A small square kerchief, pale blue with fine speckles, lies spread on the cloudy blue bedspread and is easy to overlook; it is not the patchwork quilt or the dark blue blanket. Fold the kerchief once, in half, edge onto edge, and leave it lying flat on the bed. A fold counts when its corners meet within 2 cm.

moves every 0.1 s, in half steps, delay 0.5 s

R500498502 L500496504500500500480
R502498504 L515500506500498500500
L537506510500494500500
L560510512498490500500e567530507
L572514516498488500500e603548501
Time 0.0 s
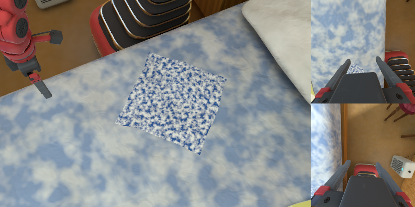C567 R351695431500600500458500591080e382622471 L426686347500600500458500591080e439616395

L581516522500488500500e629556498
L590524529502488500500e633552498
L606530537502486500500e647550503
R500498502 L625534539502482502500e662552509
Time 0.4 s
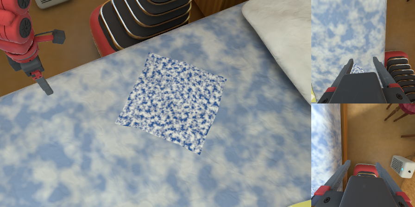C567 R351695431500600500458500591080e382622471 L430687347500600500456500590060e442617395

Re496492496 L637536544502480502500e662556515
Re496492496 L646538545502478502500e653554524
Re494492499 L645538543502476504500e638550534
Re492492499 L647538543502476502500e627540541
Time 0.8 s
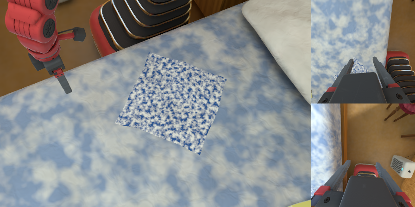C567 R352695431500600500458500591080e382621470 L442689350501600499450501587060e462624395

R498498504 L647536541502476502500
L647536541502476502500e608532551
L647536541502478502500
L647536539500478502500
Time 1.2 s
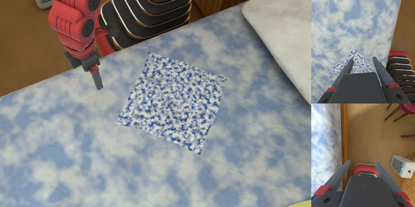C567 R352695431500600500458500591080e382621470 L463695355501600499441501581060e485632399

L647534539500478500500
L647534537500476500500e576522550
L647534537500476500500e572520549
L647536539500476500500
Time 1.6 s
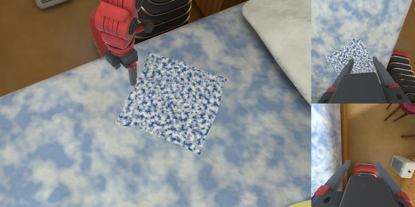C567 R351695431500600500458500591080e381621471 L485701360500600500432500573060e503637406

L647534539500478500500e559522542
L647534539500478498500
L647534539500478498500
L645536537498478498500
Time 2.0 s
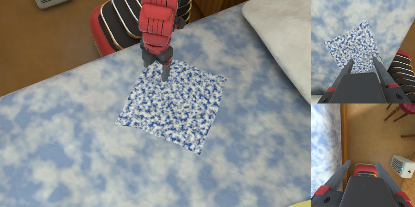C567 R351695431500600500458500591080e381621471 L506706365500600500424500565060e515640414

Re496496498 L645534537498478498500e539510512
Re504502496 L644534535498478498500e536508500
L638530534498478498500
L624528529498480498500
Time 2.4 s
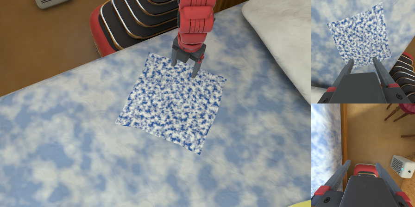C567 R351695431500600500458500591080e381621471 L528712371499600501417499555060e523643419

L601522527500484496500
L575516522500488496500
L546508513
hold
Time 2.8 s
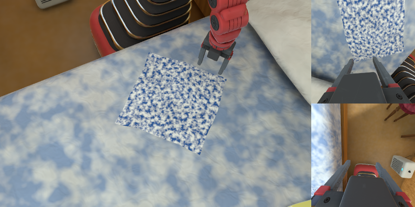C567 R351695431500600500458500591080e381621471 L550718376499600500411499545060e529644420

hold
hold
hold
hold
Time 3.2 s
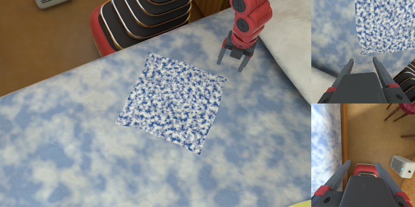C567 R351695431500600500458500591080e381621470 L563721379499600500408499538060e532642416

hold
L500496502
hold
hold
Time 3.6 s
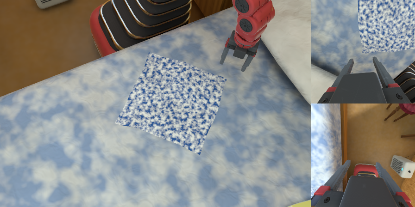C567 R351695431500600500458500591080e382621470 L564721379500600500408500538060e532642416

L500496504
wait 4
R502504502 L500506502
R502520502e500516498 L500520502e499520494
R502540502e500536498 L500540502e499538494
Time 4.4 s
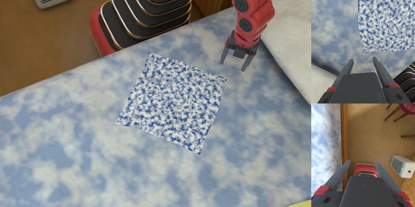C567 R351695431500600500458500591080e382621470 L564721379500600500408500538060e532642416

R500558502e500552498 L500558502e499556494
R500564502e498560498 L502564502e499564494
R500566502e500562498 L500566502e500566496
R500562502e500562498 L502564502e500564496
R500554502e500560500 L500554502e502562500
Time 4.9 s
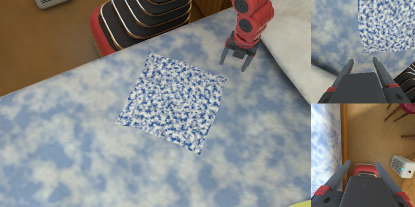C567 R352698431500600500458500591080e382623470 L564723379500600500408500538060e532644416

R500536502e500546500 L500536502e502548502
hold
hold
hold
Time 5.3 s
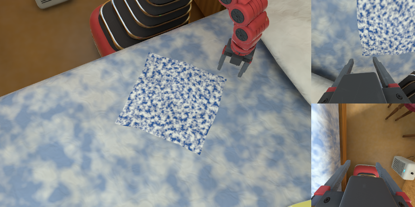C567 R351708431500600500458500591080e382633470 L564733379500600500408500538060e532653415

L500500502
hold
hold
L501510514500498500469
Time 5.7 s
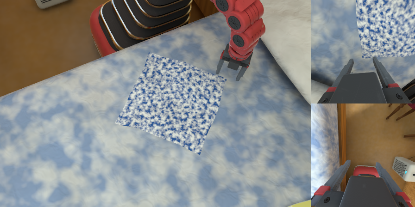C567 R351713431500600500458500591080e382639470 L564738379500600500408500538060e532659416

L503524526500496502500
L503536528
L504540522500496502500
L501532510
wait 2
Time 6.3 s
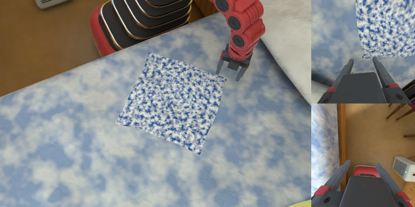C567 R351713431500600500458500591080e382639470 L564739380500600500407500538060e532660417

hold
hold
hold
hold
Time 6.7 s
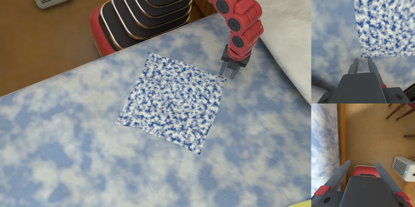C567 R351713431500600500458500591080e382639470 L564744382499600500407499536029e532662417

hold
L502500504
L502502504500500498500
L502506504
L502510502
L500512502
L502514502
L500514500498500500500
